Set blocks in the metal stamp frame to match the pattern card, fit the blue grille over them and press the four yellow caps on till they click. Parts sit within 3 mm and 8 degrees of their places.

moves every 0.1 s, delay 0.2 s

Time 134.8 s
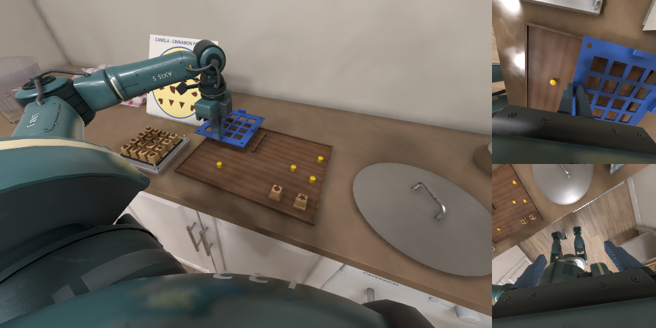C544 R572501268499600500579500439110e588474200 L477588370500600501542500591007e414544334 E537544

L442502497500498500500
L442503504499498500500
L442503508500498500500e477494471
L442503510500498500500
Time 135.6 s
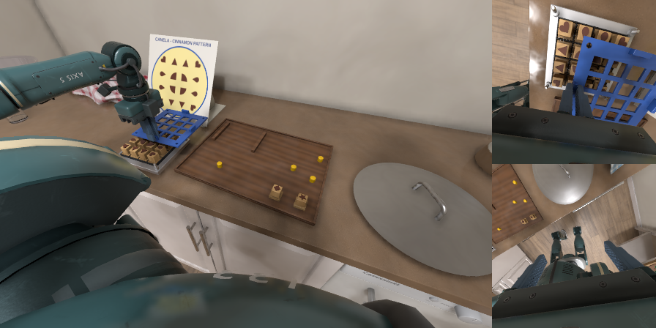C544 R572500268499600500579500439110e588474200 L429589370500600500537500593007e389536308 E537544

L489504501500499501500
L497503500
L500503500
L500502500
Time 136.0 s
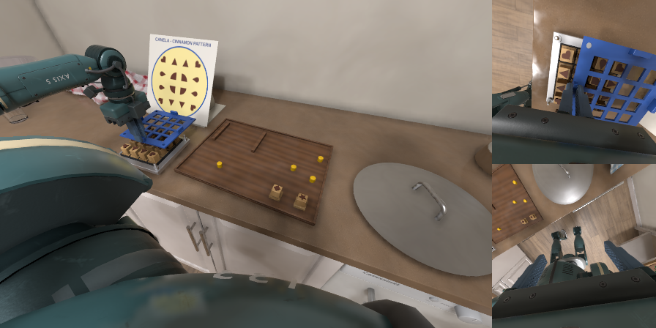C544 R572500268499600500579500439110e588474200 L420591371499600500537501593007e387535304 E537544

L500501500
hold
hold
L498500493
L495501485
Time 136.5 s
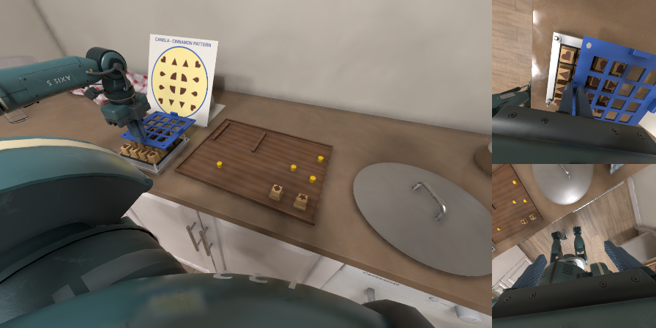C544 R572500268499600500579500439110e588474200 L420592372499600500536500593007e387535304 E537544

L492501477501500499500e490499477
L491501474e490499474
L492501478e492495476
L494502484e495495483
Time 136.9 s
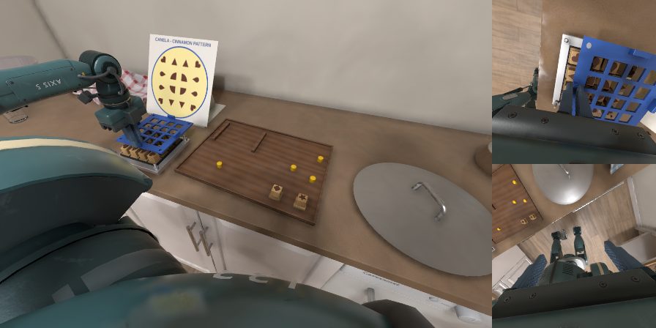C544 R572501268499600500579500439110e588474200 L418593366499600500537500593007e385535298 E537544

L497502492e498500493
L499502497e500500499
L500502500
hold
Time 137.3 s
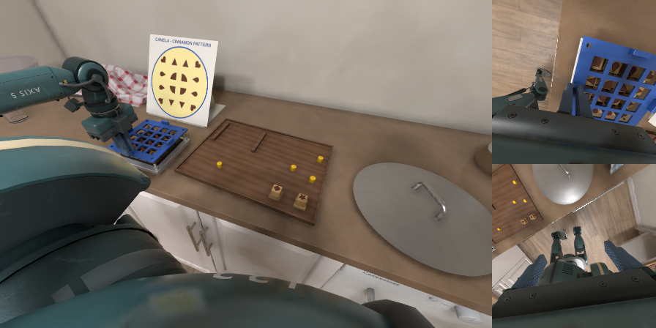C544 R572501268499600500579500439110e588474200 L416594359500600500537500593007e382533291 E537544

hold
L499500500
L499501501
L499503501
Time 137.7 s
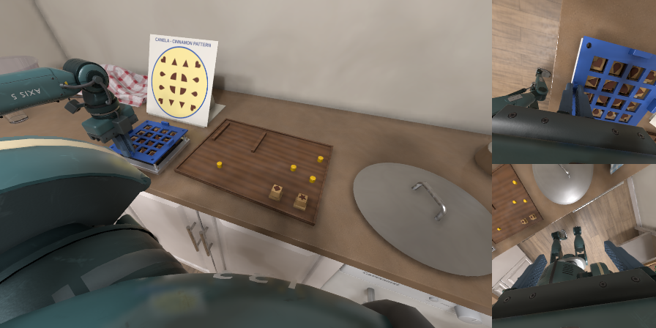C544 R572501268499600500579500439110e588474200 L416594359500600500537500593007e382533291 E537544

L500504500
L500505500
L500504500
L500502500
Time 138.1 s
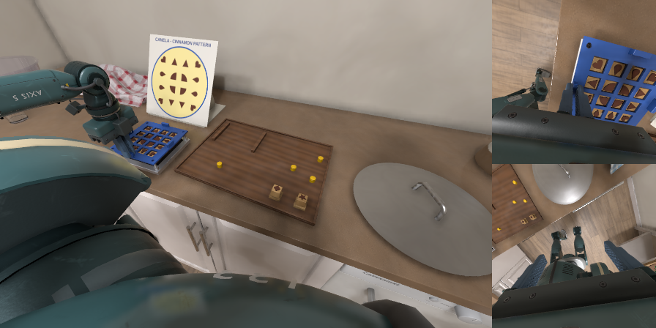C544 R572501268499600500579500439110e588474200 L415596359500600500537500593007e382533291 E537544

L500501500
hold
hold
hold
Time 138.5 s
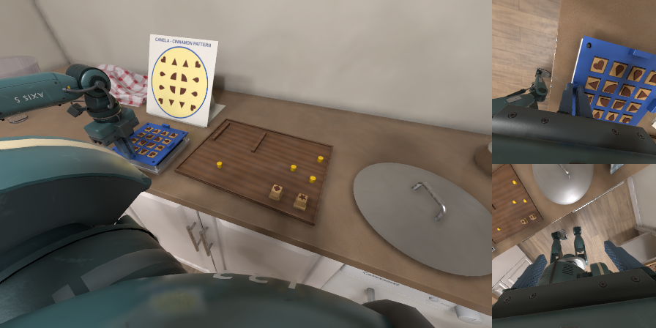C544 R572501268499600500579500439110e588474200 L415597359500600500537500593007e382533291 E537544

L500502500
L500506500
L500508500
L500507500
L500506500
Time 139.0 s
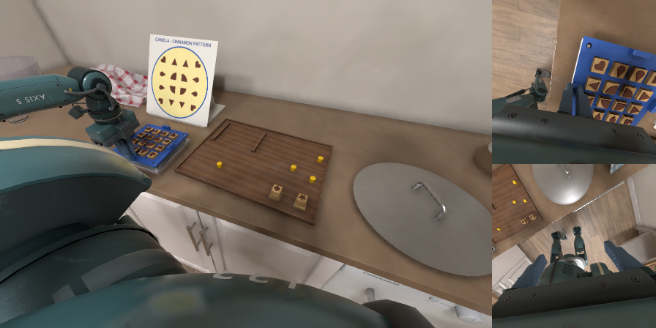C544 R572501268499600500579500439110e588474200 L415599359500600500537500593007e382533291 E537544

L500504500
hold
hold
L500502500500500501510
L500502500500500501508
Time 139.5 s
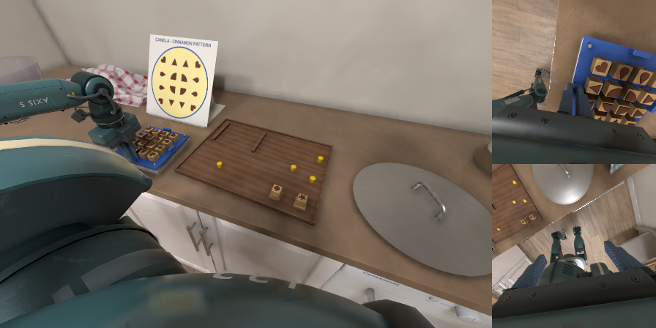C544 R572501268499600500579500439110e588474200 L415601359500600501537499593007e382533292 E537544

hold
hold
L500498500
L500487500
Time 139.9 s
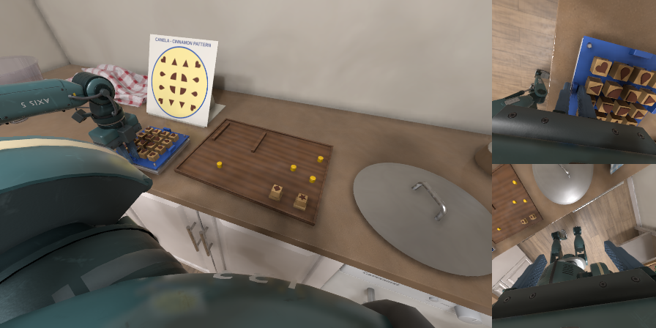C544 R572501268499600500579500439110e588474200 L415601359499600500537500593015e383533292 E537544

L503477500
L520476500500497500500
L538482499500494500514e504506515
L549491499500493500500
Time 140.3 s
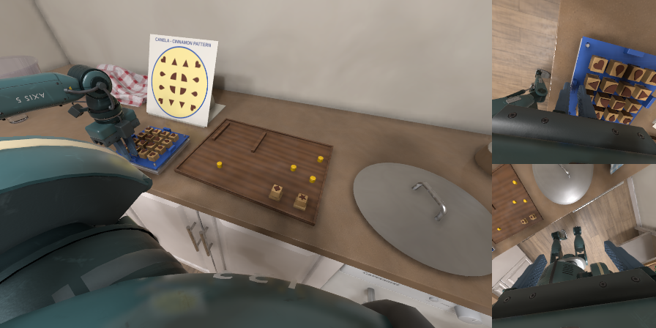C544 R572501268499600500579500439110e588474200 L416596359499600501537500593015e382532292 E537544

L553499500500492499500
L555502499499492499500
L555502499499492500500
L555502499500492500500
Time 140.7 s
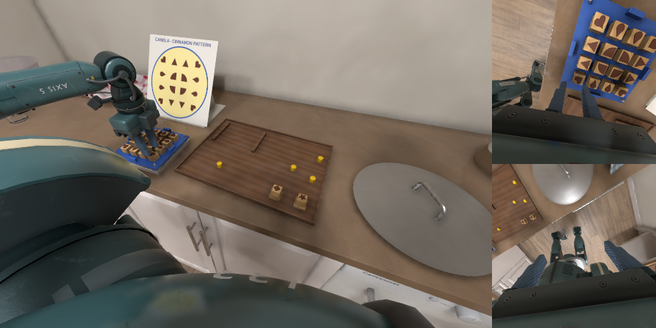C544 R572501268500600500579500439110e588474200 L435591358499600501527499596029e386535301 E537544

L555502499500492499500
L555502499500492499500
L553503499500492500500
L543506500500494500500
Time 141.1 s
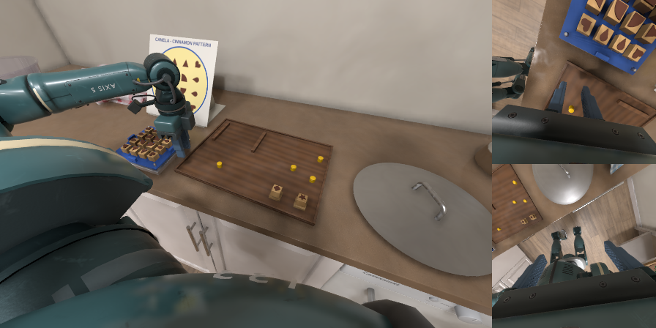C544 R572501268500600500579500439110e588474200 L459592358500600500515500599029e395539317 E537544

L532508500500496499500
L519507499
L509505500
L503503500
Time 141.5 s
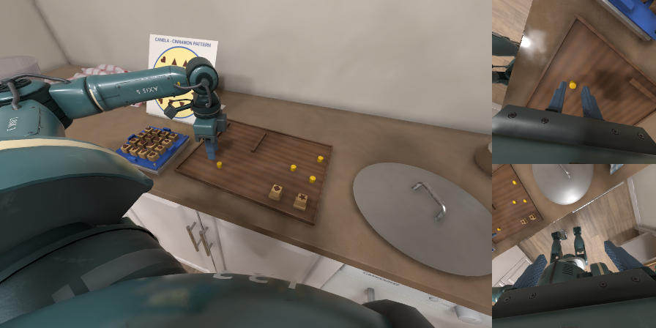C544 R572501268500600500579500439110e588474200 L478594357500600500506500600029e408544330 E537544

hold
L500501500500500500500
hold
hold
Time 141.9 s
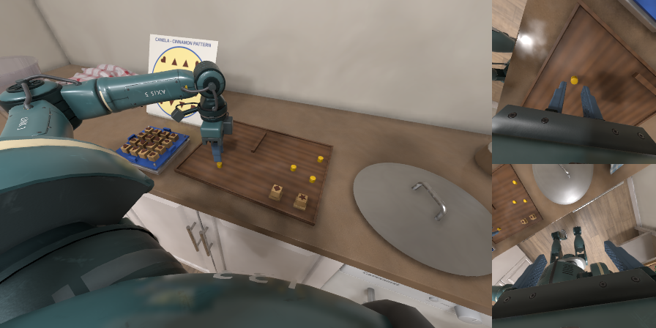C544 R572501268500600500579500439110e588474200 L480596357500600500505500600029e410544331 E537544

hold
L499508500
L498516500
L498519500
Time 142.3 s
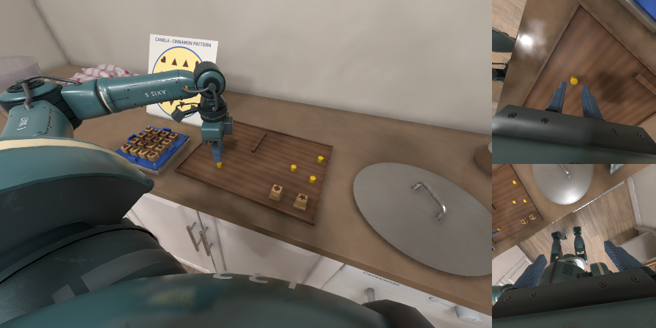C544 R572501268499600500579500439110e588474200 L480596357500600500505500600029e410545331 E537544

L499517500
L500511500
L500506500500500500479
hold
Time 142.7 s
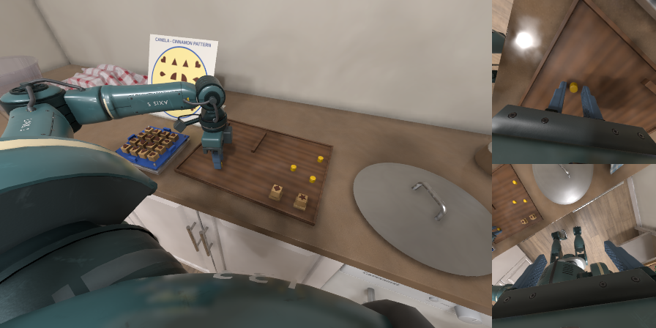C544 R572501268499600500579500439110e588474200 L480604357500600500505500600029e409546331 E537544

hold
hold
L500497500
L500486500e500492501
